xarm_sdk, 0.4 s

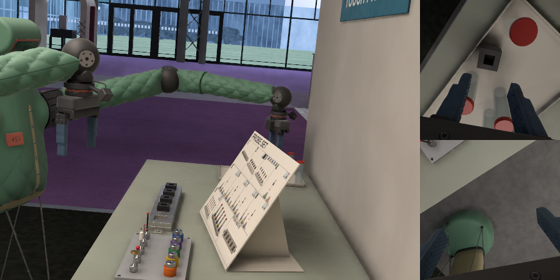R 599 -372 1095, 0 0 -100, 0 -100 0, 110. L 851 672 951, -1 -1 -100, 69 -72 0, 46. Base. Camera 1300 -1466 1375, -32 93 -19, 94 34 8
right.set_servo_cartesian([599.0, -372.0, 1095.2, 180.0, 0.0, 0.0])
right.set_gripper_position(850)
left.set_servo_cartesian([850.8, 671.6, 951.3, -179.9, 0.6, 43.7])
left.set_gripper_position(354)
base.move(0.0, 0.0, 0.0)

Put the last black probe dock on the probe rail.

right.set_servo_cartesian([598.9, -371.9, 1095.1, 180.0, 0.0, 0.0])
left.set_servo_cartesian([853.8, 682.8, 909.5, -180.1, 0.4, 44.8])
